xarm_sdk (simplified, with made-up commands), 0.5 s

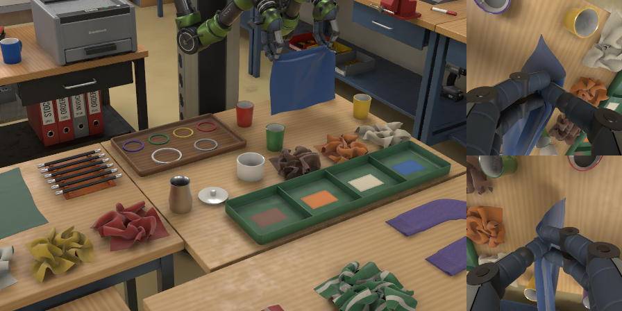R 513 39 247, 27 6 -96, -94 -20 -27, 0, tips 0 -5 145, 12 5 147, -12 6 145. L 466 255 246, 27 6 -96, 86 43 26, 0, tips 0 6 143, 12 -3 144, -12 -5 146. Base. Camera 2314 -736 1003, -81 29 -50, 32 95 1
right.set_servo_cartesian([513.2, 39.1, 247.0, -164.2, 0.0, -77.9])
right.set_gripper_position(0)
right.move_thumb(0.0, -5.0, 144.8)
right.move_index(11.5, 5.2, 146.9)
right.move_middle(-11.5, 6.2, 145.4)
left.set_servo_cartesian([466.0, 254.8, 246.3, 164.7, 3.7, 115.7])
left.set_gripper_position(0)
left.move_thumb(0.0, 6.0, 143.1)
left.move_index(11.5, -3.4, 143.7)
left.move_middle(-11.5, -5.5, 145.7)
base.move(0.0, 0.0, 0.0)

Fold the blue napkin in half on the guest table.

right.set_servo_cartesian([513.1, 39.1, 247.1, -164.2, 0.0, -77.9])
right.move_thumb(0.0, 14.8, 133.7)
right.move_index(11.5, -11.2, 138.7)
right.move_middle(-11.5, -6.6, 139.4)
left.set_servo_cartesian([466.0, 255.0, 246.4, 164.7, 3.7, 115.7])
left.move_thumb(0.0, -9.5, 134.5)
left.move_index(11.5, 5.4, 139.0)
left.move_middle(-11.5, 9.0, 139.0)
